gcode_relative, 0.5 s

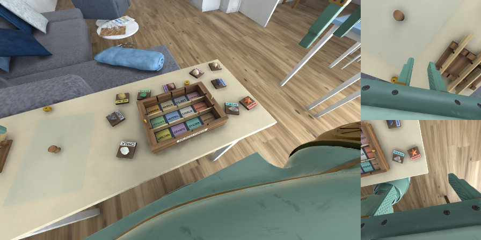R 335 -461 1085, 0 0 -100, 0 -100 0, 110. L 531 414 911, 0 -1 -100, -21 98 -1, 30. Base. Camera 185 -27 1227, 46 -20 -86, -40 -92 0

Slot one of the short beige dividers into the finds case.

T2 G91 G1 X20.1 Y78.0 Z-33.0 A0.0 B0.5 C-13.2 S30.4
